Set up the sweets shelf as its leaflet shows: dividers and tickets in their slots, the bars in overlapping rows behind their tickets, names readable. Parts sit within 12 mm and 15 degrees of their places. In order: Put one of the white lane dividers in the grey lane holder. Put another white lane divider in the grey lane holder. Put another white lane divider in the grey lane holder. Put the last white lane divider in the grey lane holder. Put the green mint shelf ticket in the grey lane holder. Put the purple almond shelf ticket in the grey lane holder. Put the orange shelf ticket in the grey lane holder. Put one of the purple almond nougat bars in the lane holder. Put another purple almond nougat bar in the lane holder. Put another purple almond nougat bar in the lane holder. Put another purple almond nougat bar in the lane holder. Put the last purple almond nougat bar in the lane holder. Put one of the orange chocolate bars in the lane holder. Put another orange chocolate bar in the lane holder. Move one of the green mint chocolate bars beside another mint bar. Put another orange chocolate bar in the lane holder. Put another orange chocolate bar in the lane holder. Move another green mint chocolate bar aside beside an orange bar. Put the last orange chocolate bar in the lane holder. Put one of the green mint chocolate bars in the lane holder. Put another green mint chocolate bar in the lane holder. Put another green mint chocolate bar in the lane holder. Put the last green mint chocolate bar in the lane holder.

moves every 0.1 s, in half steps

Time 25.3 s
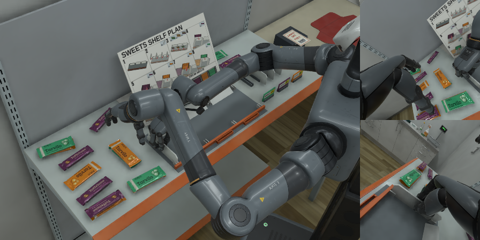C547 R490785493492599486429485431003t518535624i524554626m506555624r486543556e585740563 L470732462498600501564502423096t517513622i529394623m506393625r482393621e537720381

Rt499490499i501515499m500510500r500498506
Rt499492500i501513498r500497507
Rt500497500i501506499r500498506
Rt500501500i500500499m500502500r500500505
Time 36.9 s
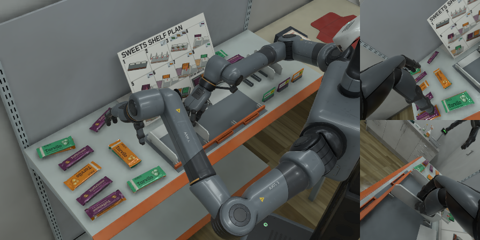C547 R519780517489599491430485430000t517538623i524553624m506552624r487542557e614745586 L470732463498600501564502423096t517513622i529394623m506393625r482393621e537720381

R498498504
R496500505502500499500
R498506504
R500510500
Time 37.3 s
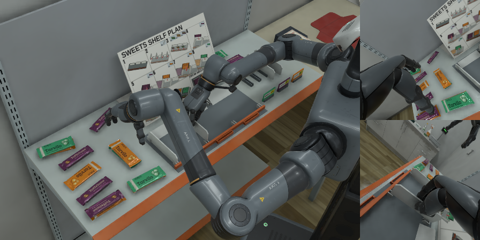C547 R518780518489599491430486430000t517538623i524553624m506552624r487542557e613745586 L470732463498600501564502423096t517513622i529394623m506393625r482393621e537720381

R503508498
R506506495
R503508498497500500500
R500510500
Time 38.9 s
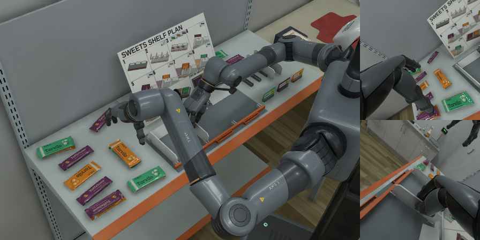C547 R519782518490599489430486430000t517538623i524553624m506552624r486543556e614746585 L470732462498600501564502423096t517513622i529394623m506393625r482393621e537720381

R502478499
R500480497
R499486498
hold
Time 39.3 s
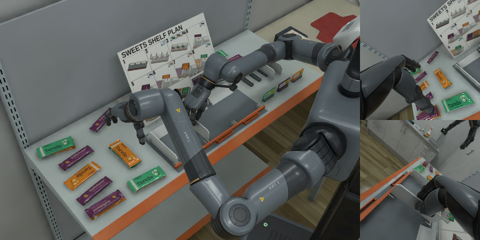C547 R519778517490599489430486430000t517538623i524553624m506553624r486543556e613744586 L470732463498600501564502423096t517513622i529394623m506393625r482393621e537720381

hold
hold
R498504501501500502500
R497508502504500502500
R495510504504500502500
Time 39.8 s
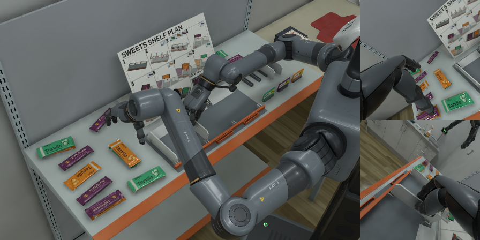C547 R518779518490599491430486430000t517538623i524553624m506553624r486543556e613744586 L470732463498600501564502423096t517513622i529394623m506393625r482393621e537720381

R497510502
R501510502
R503508498
R504506495
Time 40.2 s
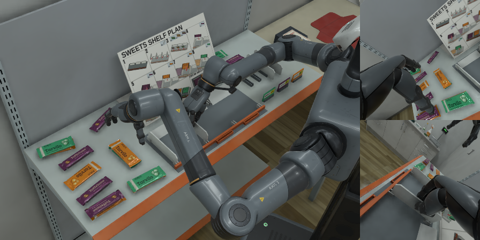C547 R518781518489599491430486430000t517538623i524553624m506553624r486543556e614745585 L470732463498600500564502423096t517513622i529394623m506393625r482393621e537720381

R505506496497500500500
R503508500496500498500
R500512503498500497500
R498514504498500497500
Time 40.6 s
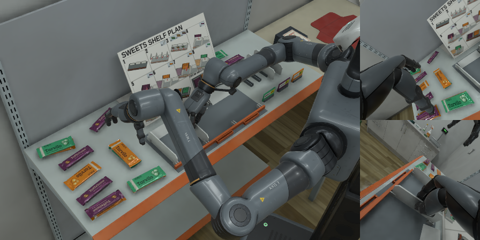C547 R519783517490599489430486430000t517538623i524553624m506552624r486543556e614746585 L471732462498600501564502423096t517513622i529394623m506393625r482393621e537720381

R496514505498500497500
R498500501500500500500
R500500503
hold
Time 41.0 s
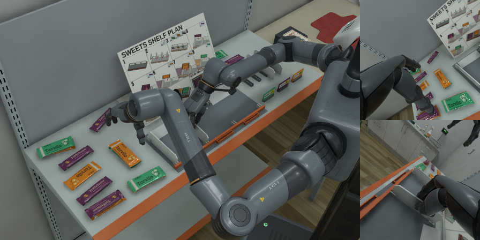C547 R519783517490599489431485430000t517539623i524554624m506552624r486543556e614746585 L470732462498600501564502423096t517513622i529394623m506393625r482393621e538720381

hold
hold
hold
R498486504
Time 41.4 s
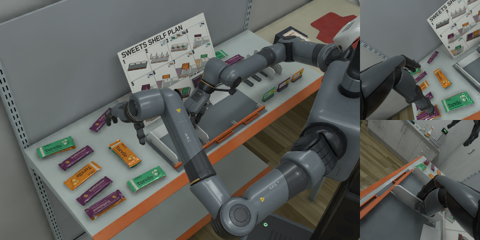C547 R519783517490599489430485430000t517539623i524553624m506552624r486543556e614746585 L470732462498600501564502423096t517513622i529394623m506393625r482393621e537720381

R499472506
R500478503
hold
hold
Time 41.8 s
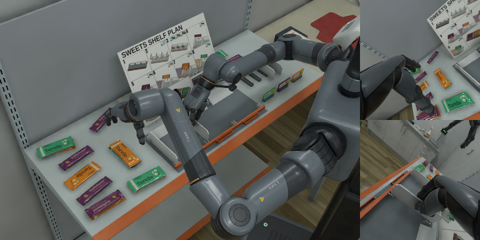C547 R519779518491599489430486430000t517539623i524553624m506553624r486543556e614745586 L470732463498600501564502423096t517513622i529394623m506393625r482393621e537720381

hold
hold
R497500500501500502500
R497500500502500503500
R500506500
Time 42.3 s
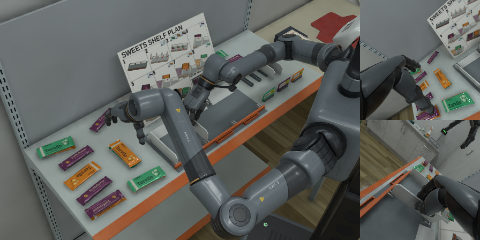C547 R518779518489599490431485430000t517539623i524553624m506553624r486543556e613745586 L470732463498600501564502423096t517513622i529394623m506393625r482393621e537720381

R502510499
R502510499
R504506495
R504508495499500498500
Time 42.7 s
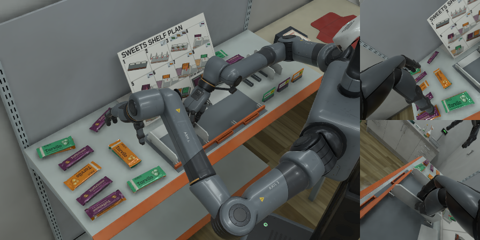C547 R519781517489599490431485430000t517539623i524553624m506553624r486543556e614746585 L470732463498600500564502423096t517513622i529394623m506393625r482393621e537720381

R502510499
R500510503498500497500
R498512504496500495500t502522491i499485494
R498512504496500498500
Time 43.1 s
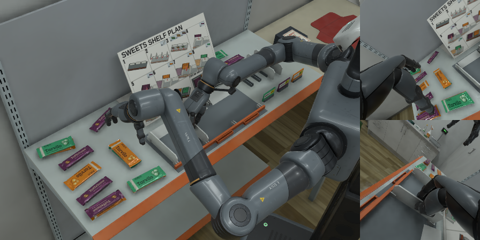C547 R519783517491599488430485430000t517539623i524554625m506552624r486543556e614746585 L470732462498600501564502423096t517513622i529394623m506393625r482393621e537720381

R496512505496500498500
R500500503502500499500
hold
hold
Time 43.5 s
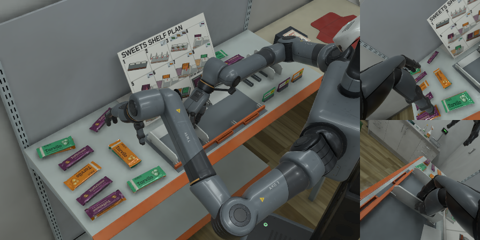C547 R519783517492599488430486430000t517538623i524553625m506552624r486543556e614746585 L470732462498600501564502423096t517513622i529394623m506393625r482393621e538720381

hold
hold
hold
R498484504501500502500
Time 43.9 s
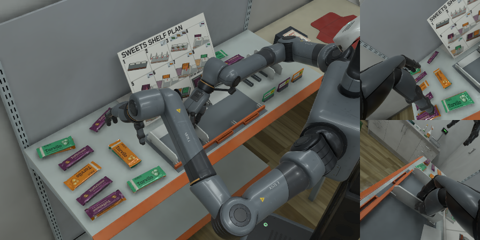C547 R519783517492599488430486430000t517538623i524553625m506552624r486543556e614746585 L470732462498600501564502423096t517513622i529394623m506393625r482393621e537720381

R498470504
R500476503
R502490499
hold
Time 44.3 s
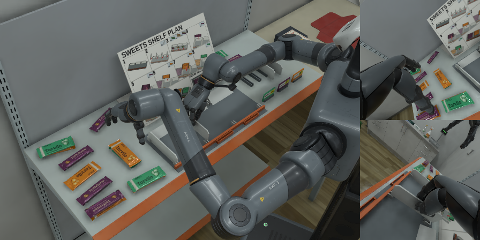C547 R519779518491599489430485430000t516538623i524553625m506552624r486543556e613745586 L470732463498600501564502423096t517513622i529394623m506393625r482393621e537720381

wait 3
R500500500
R497502500497502500500
R497506500
R498508501
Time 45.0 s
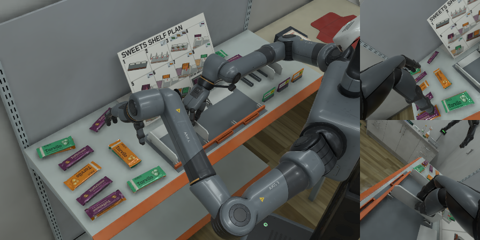C547 R518779518491599487430485430000t516538623i524553625m506552624r486543556e613745585 L470732463498600501564502423096t517513622i529394623m506393625r482393621e537720381

R500510500
R504508495
R505506494
R503508498497502500500
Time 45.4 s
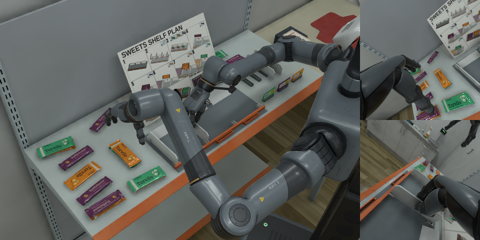C547 R518781517491599487430485430000t516538623i524553625m506552624r486543556e614746585 L470732463498600500564502423096t517513622i529394623m506393625r482393621e537720381

R500510500496500498500
R498510504498500497500
R496512505498500497500
R498514504495500496500
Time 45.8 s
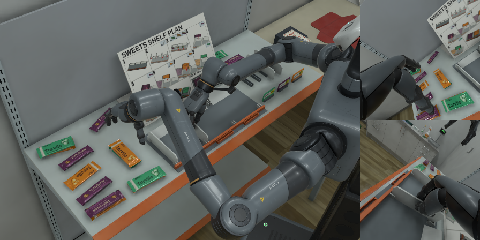C547 R518783517492599485430484431000t516538623i524553625m506552624r486543556e614747585 L470732462498600501564502423096t517513622i529394623m506393625r482393621e537720381

R502500499501500502500
hold
Rt504523491i499486493
hold
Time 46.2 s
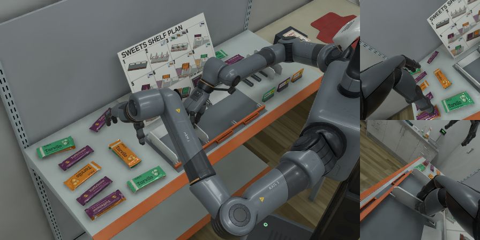C547 R518783517491599486430484431000t516538623i524553625m506552624r486543556e614747585 L470732463498600500564502423096t517513622i529394623m506393625r482393621e537720381

hold
hold
R500484500
R500470500
